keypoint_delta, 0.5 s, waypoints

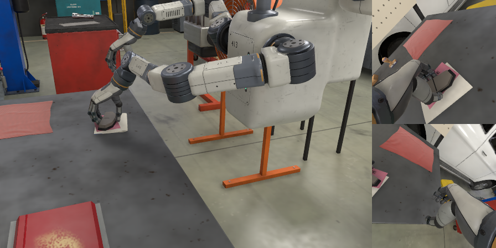R -248 358 1293, 1 100 0, -100 1 0, 50, tips 15 14 124, 21 79 125, 4 79 125, -13 80 122, -28 81 109. L -262 459 1048, 0 100 7, 100 0 -2, 43, tips 15 -13 125, 21 -71 126, 4 -71 126, -13 -71 121, -28 -66 110. Camera 1359, 0 42 91, 100 0 0

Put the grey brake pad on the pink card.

R500500500505500501496500499t500500500i500500500m500500500r500500500l500500500 L501503500484499501515499500t501481497i500510497m501508498r500502500l500500500
